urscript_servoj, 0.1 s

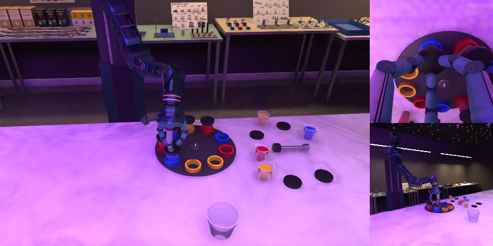R joints -27 40 61 -27 -70 -137, 601 214 88, 0 0 -100, -97 24 0, 29, tips 0 -23 153, 20 11 152, -20 11 152. Torso joints 812. Base. Camera 1371 156 671, -83 11 -54, 13 99 0
servoj([-0.4734, 0.6920, 1.0591, -0.4662, -1.2251, -2.3907])
rq_move(205)
set_thumb([0.000, -0.023, 0.153])
set_index([0.020, 0.011, 0.152])
set_middle([-0.020, 0.011, 0.152])
set_torso([0.812])
set_base([0.000, 0.000, 0.0000])

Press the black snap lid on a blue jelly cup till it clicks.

servoj([-0.4731, 0.6963, 0.9956, -0.4760, -1.1731, -2.3630])
rq_move(203)
set_index([0.020, 0.012, 0.153])
set_middle([-0.021, 0.011, 0.152])
